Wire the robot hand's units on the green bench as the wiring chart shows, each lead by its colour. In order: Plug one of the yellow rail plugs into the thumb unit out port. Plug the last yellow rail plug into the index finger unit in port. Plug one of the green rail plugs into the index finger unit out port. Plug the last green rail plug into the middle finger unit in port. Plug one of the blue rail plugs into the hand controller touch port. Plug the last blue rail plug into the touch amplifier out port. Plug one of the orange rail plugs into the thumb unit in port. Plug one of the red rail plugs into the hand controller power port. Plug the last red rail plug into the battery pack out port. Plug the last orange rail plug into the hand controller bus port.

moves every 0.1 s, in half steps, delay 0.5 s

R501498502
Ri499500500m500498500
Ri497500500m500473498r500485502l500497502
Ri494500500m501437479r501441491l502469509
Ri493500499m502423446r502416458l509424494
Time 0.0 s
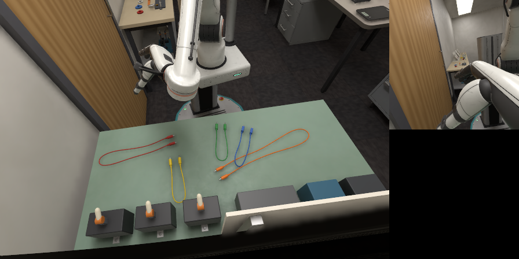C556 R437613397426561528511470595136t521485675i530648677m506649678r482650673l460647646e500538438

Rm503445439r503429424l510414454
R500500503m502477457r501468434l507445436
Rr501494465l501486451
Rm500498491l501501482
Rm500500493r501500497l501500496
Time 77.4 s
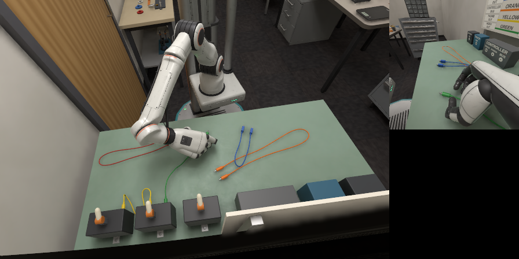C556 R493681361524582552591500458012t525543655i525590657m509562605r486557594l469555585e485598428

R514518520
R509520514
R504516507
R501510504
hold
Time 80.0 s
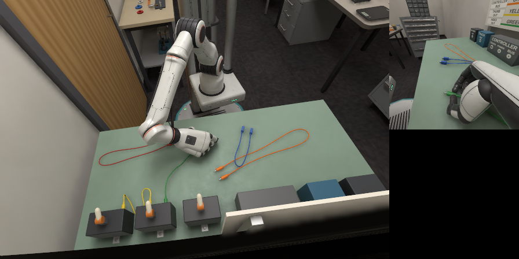C556 R496688366523582552591500459000t524550655i526579657m509562605r486557594l469555585e487596430

R500500500m500500496r500501496l500501497
Rt501507497m500500496r500501496l500501497
hold
Rm500500496r500501496l500501497
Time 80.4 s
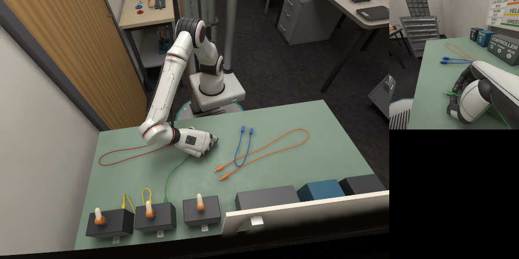C556 R496688366523582552591500459000t525551654i526578656m509562600r486557589l470556580e487596430

hold
Rm500501497r499501497l500501498
hold
Rm500502498r499502498
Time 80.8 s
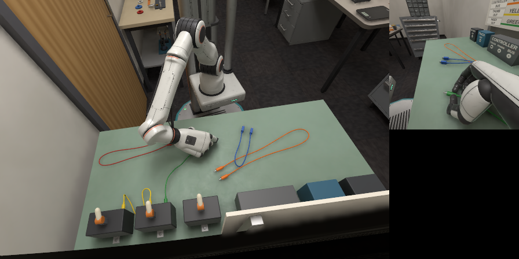C556 R496688366523582552591500459000t524551654i526578656m510562594r486558584l470558576e487596430

R500488503500504500500
R500468503496510501500
R496452495493522504500
R493448482488536507500
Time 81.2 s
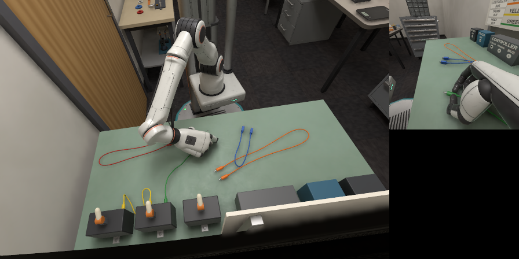C556 R496688366523582552591500459000t525551654i526578656m510563590r486559580l469559573e487596430

R490454472485546510500
R488464466482552512500
R485474460481556518500
R487478459482556520500
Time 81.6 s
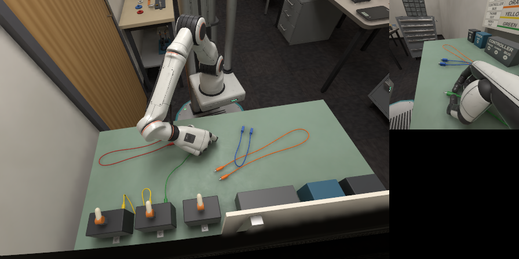C556 R496682365526584548587500451000t524551654i526578656m510564589r485560580l469559573e488593435

R488482461486558517500
R488486461492560512500
R487488459495562507500
R487490459495562504500
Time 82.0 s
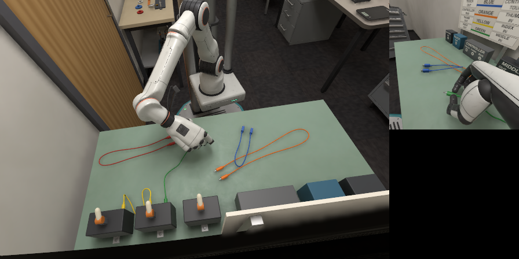C556 R493675356532591528563501423000t524551654i526578656m510564589r485560580l469559573e493585449

R488494463497560503500
R489496465497556503500
R489498465497554503500
R490500469498548504500
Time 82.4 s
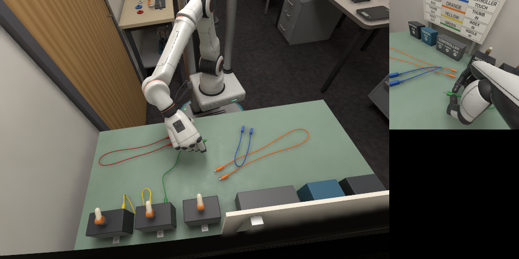C556 R490672346532594510524502403000t524551654i526578656m510564589r485560580l469559573e499581461

R493500472498544504500
R495502475497540503500
R495502475497536503500
R495504475500536503500
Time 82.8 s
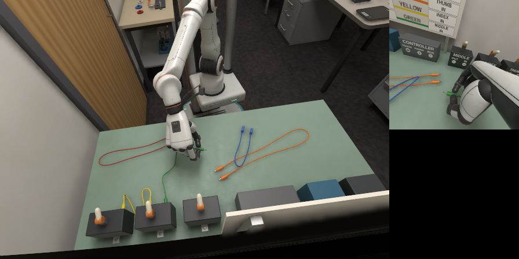C556 R488672337533594495482501402000t524551654i526578656m510564589r485560580l469559573e503580466

R495504475500534503500
R495504475498536501500
R494506474496538498500
R494508471495538497500
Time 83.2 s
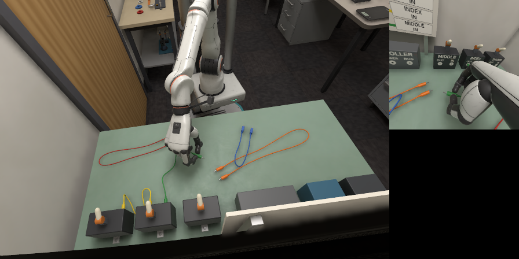C556 R486672331529595485453501412000t524551654i526578656m510564589r485560580l469559573e505580467

R494510471493538495500
R493510469489540493500
R493510467486542493500
R494512464484544493500
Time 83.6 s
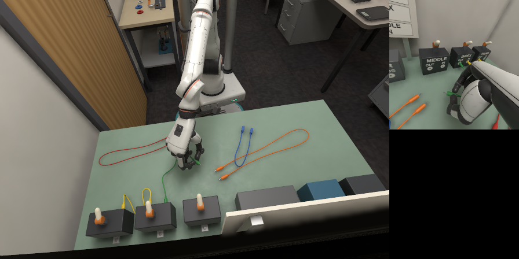C556 R484673325525594477431501428000t524551654i526578656m510564589r485560580l469559573e505580464

R493514460482544494500
R496514454483544496500
R499514449485544497500
R502514452489534499500
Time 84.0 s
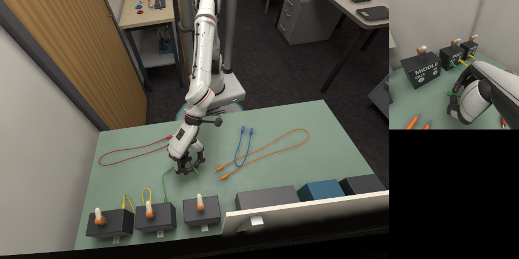C556 R483675317521591464413501451000t524551654i526578656m510564589r485560580l469559573e505582458

R502510459493520501500
R504506473496510501500
R501502489
hold
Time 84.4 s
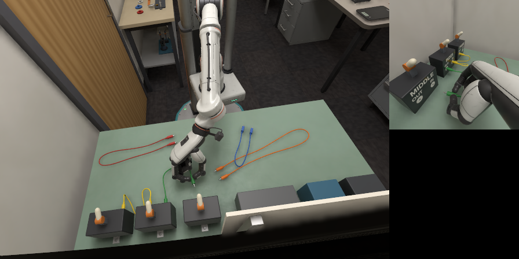C556 R481678307511585448402501481000t524551654i526578656m510564589r485560580l469559573e507585447

hold
hold
R500500500
R499500496
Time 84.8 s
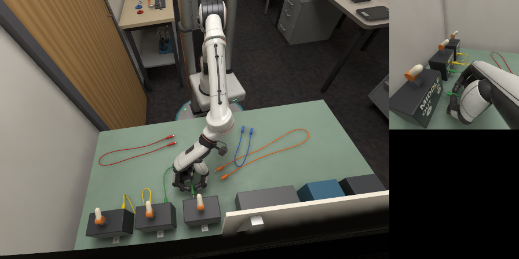C556 R481680300505583444400500492000t524551654i526578656m510564589r485560580l469559573e508588439

R498498491
R498498491
R499498493
R499498496
R499498496
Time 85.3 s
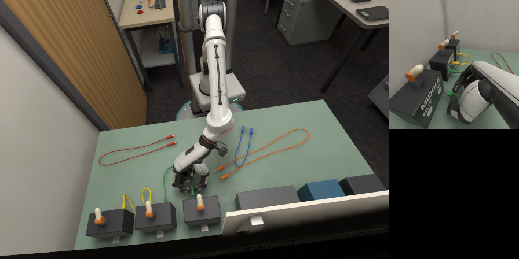C556 R481680299505583444400500491000t524551654i526578656m510564589r485560580l469559573e508588439

R501498494
R501498494
R501496494
R500496497
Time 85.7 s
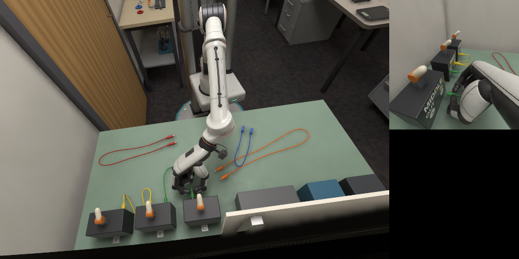C556 R481680298505583444400500491000t524551654i526578656m510564589r485560580l469559573e508589437

hold
hold
Rt501510495i501492496m500500501r500501500
Rt502516493i503486493
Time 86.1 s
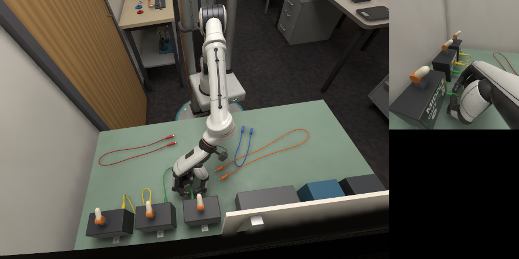C556 R481680296505583444400500491000t524551654i526578656m510564589r485560580l469559573e508590436

Rt502518491i503484491
hold
R502498499i501482490
R506498498t503517491m500500499
R504498499i498482489
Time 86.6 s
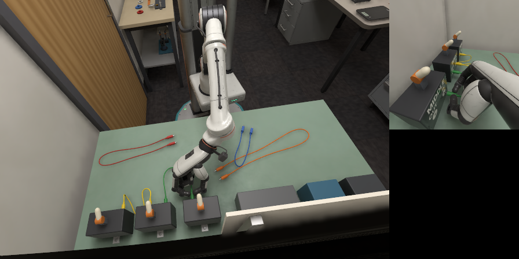C556 R481680296505583444400500491000t524551654i526578657m510564589r486561580l469559573e508590436

R502498499t506515493i504484491r500501499
Rt506516492i504483490
R503496495t505517491i501481488
R505496493
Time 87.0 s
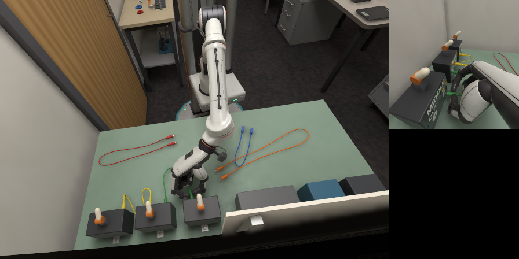C556 R481680295505583444400500491000t522552654i526578658m510564590r486561580l469559573e508590435

R502498493t505515492i503484490l500500499
R504498492t505516492i504483490
R504498492t505517491i504482489
R505498493l501500500
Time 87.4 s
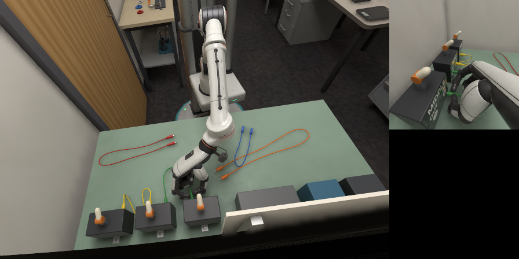C556 R481680295505583444400500491000t522552654i526578658m510564589r486562579l469559573e508590435

R505498491
R504498489
R503498487
R504498486
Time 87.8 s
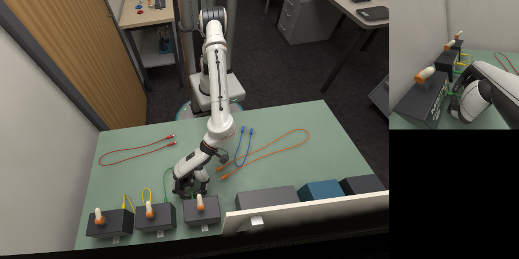C556 R482680294505583444400500492000t523552654i526578658m510564589r486562579l468559572e508591434

R506498485
R506498485t504517492
hold
hold
